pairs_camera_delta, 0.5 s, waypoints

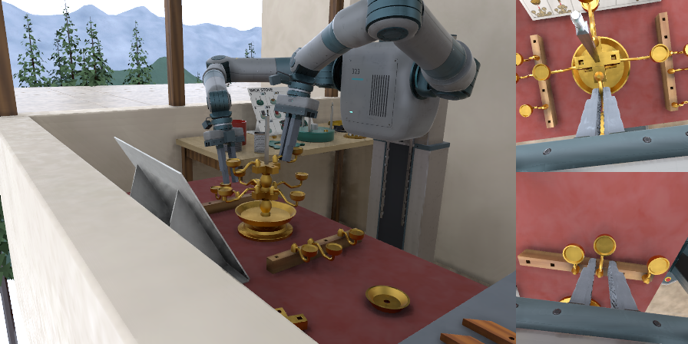R -91 25 1351, 14 99 6, 81 -15 56, 22. L 75 -43 1133, -21 97 12, -58 -22 78, 6. Base. Camera 463, 1 -96 -26

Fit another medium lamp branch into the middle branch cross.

L: position x=-1 y=+4 z=+1 rotation rx=+0.0 ry=+0.0 rz=-0.1 grip=-6 | base forward=+0 left=+0 turn_left=+0.0
